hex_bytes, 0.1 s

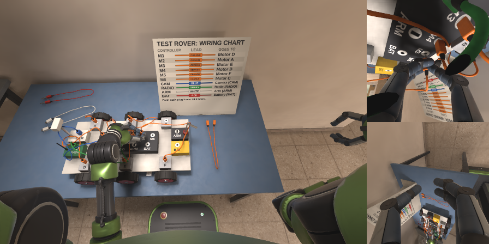R 547 562 291, -20 89 40, 7 42 -90, 24, tips 0 -22 145, 12 20 147, -12 20 146. L -195 698 349, 42 79 44, -57 -14 81, 0, tips 0 7 143, 12 3 142, -12 -15 148. Base. Head -1 60. Camera 1647, 0 87 50, 100 0 0

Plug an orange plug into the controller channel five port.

800800800800800800CEB8008008008008008008008008008048047FE8077DA7F6FF2800800800800800800800800800800800800800800
